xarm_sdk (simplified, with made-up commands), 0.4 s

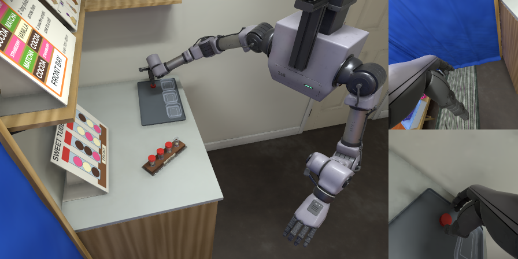R 201 -853 47, 0 0 -100, -50 -87 0, 43, tips 15 18 124, 23 76 125, 5 76 125, -11 40 66, -27 38 59. L 457 313 154, 0 0 -100, -100 0 0, 96, tips 15 12 123, 26 -105 124, 5 -106 125, -16 -106 122, -40 -102 103. Base. Camera 1023 394 1040, -50 -52 -70, -72 69 0
right.set_servo_cartesian([201.3, -853.1, 46.8, -179.8, -0.2, -29.8])
right.set_gripper_position(380)
right.move_thumb(14.9, 17.7, 124.2)
right.move_index(23.1, 75.6, 125.5)
right.move_middle(5.0, 75.7, 124.9)
right.move_ring(-11.3, 40.1, 66.2)
right.move_little(-27.1, 37.9, 59.2)
left.set_servo_cartesian([457.0, 312.7, 154.0, -180.0, 0.0, -90.0])
left.set_gripper_position(850)
left.move_thumb(15.0, 12.0, 123.1)
left.move_index(25.9, -105.4, 124.4)
left.move_middle(5.0, -106.2, 125.3)
left.move_ring(-16.1, -106.3, 121.7)
left.move_little(-39.7, -102.0, 103.2)
base.move(0.0, 0.0, 0.0)

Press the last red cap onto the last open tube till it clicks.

right.set_servo_cartesian([201.3, -852.2, 26.2, -179.8, -0.2, -29.8])
right.set_gripper_position(383)
right.move_thumb(14.9, 16.9, 124.3)
right.move_index(22.8, 75.5, 125.5)
right.move_middle(5.0, 75.5, 124.9)
right.move_ring(-11.5, 40.1, 66.3)
right.move_little(-27.2, 37.9, 59.3)
base.move(0.0, -0.1, 0.0)
